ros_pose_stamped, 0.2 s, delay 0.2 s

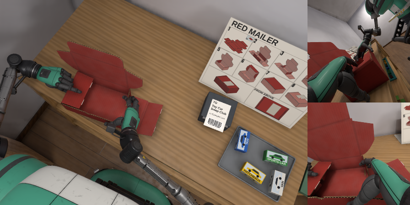R 407 169 56, 11 75 -65, 99 -14 1, 96, tips 15 -16 119, 24 109 121, -1 125 116, -13 120 114, -28 108 99. L 403 373 55, 12 -60 -79, -7 79 -61, 62, tips 15 6 125, 15 -99 125, 6 -44 70, -10 -40 66, -21 -39 59. Base. Camera 200 -78 960, 31 13 -94, 43 -90 2
right_pose: {position: {x: 0.4066, y: 0.1694, z: 0.0563}, orientation: {x: -0.686, y: -0.595, z: -0.319, w: 0.272}}
right_gripper: {position: 0.0960}
right_thumb: {thumb_x: 0.0151, thumb_y: -0.0162, thumb_z: 0.1192}
right_index: {index_x: 0.0237, index_y: 0.1088, index_z: 0.1210}
right_middle: {middle_x: -0.0008, middle_y: 0.1252, middle_z: 0.1156}
right_ring: {ring_x: -0.0129, ring_y: 0.1195, ring_z: 0.1136}
right_little: {little_x: -0.0280, little_y: 0.1080, little_z: 0.0994}
left_pose: {position: {x: 0.4035, y: 0.3732, z: 0.0548}, orientation: {x: -0.053, y: 0.945, z: -0.318, w: 0.048}}
left_gripper: {position: 0.0624}
left_thumb: {thumb_x: 0.0146, thumb_y: 0.0057, thumb_z: 0.1247}
left_index: {index_x: 0.0153, index_y: -0.0994, index_z: 0.1253}
left_middle: {middle_x: 0.0060, middle_y: -0.0440, middle_z: 0.0701}
left_ring: {ring_x: -0.0103, ring_y: -0.0404, ring_z: 0.0660}
left_little: {little_x: -0.0211, little_y: -0.0388, little_z: 0.0592}
base: {forward: 0.0000, left: 0.0000, turn_left: 0.000}

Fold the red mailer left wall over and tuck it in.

right_pose: {position: {x: 0.4081, y: 0.1697, z: 0.0549}, orientation: {x: -0.686, y: -0.595, z: -0.319, w: 0.272}}
right_thumb: {thumb_x: 0.0150, thumb_y: -0.0122, thumb_z: 0.1211}
right_index: {index_x: 0.0209, index_y: 0.1085, index_z: 0.1213}
right_middle: {middle_x: 0.0042, middle_y: 0.1132, middle_z: 0.1206}
right_ring: {ring_x: -0.0129, ring_y: 0.1186, ring_z: 0.1137}
right_little: {little_x: -0.0280, little_y: 0.1070, little_z: 0.1004}
left_pose: {position: {x: 0.4051, y: 0.3737, z: 0.0537}, orientation: {x: -0.053, y: 0.945, z: -0.318, w: 0.048}}
left_gripper: {position: 0.0616}
left_thumb: {thumb_x: 0.0147, thumb_y: 0.0048, thumb_z: 0.1247}
left_index: {index_x: 0.0154, index_y: -0.0993, index_z: 0.1253}
left_middle: {middle_x: 0.0061, middle_y: -0.0440, middle_z: 0.0800}
left_ring: {ring_x: -0.0104, ring_y: -0.0406, ring_z: 0.0661}
left_little: {little_x: -0.0212, little_y: -0.0393, little_z: 0.0587}
base: {forward: -0.0001, left: -0.0003, turn_left: -0.001}
